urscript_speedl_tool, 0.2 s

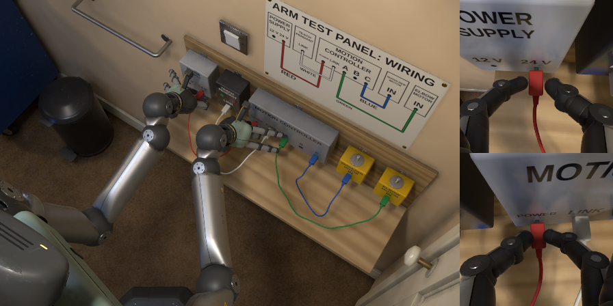R 1 1259 663, 43 73 53, 81 -5 -58, 9, tips 0 -12 144, 23 95 136, 0 15 147, -23 100 132. L -156 1258 771, 35 73 59, 82 6 -57, 17, tips 0 18 144, 23 -103 128, 0 -17 146, -23 -103 128. Base. Camera 1395, -4 91 42, 100 5 0

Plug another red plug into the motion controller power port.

speedl(in_tool([0.000, 0.000, 0.000, 0.00, 0.00, 0.00]), a=5) # right
rq_move(255) # right
set_thumb([0.000, 0.000, 0.000]) # right
set_index([0.000, 0.000, 0.000]) # right
set_middle([0.000, 0.000, 0.000]) # right
set_ring([0.000, 0.000, 0.000]) # right
speedl(in_tool([0.000, 0.000, 0.000, 0.00, 0.00, 0.00]), a=5) # left
rq_move(222) # left
set_thumb([0.000, -0.011, -0.002]) # left
set_index([0.000, 0.000, 0.000]) # left
set_middle([0.000, 0.000, 0.000]) # left
set_ring([0.000, 0.000, 0.000]) # left
set_base([0.000, 0.000, 0.00])
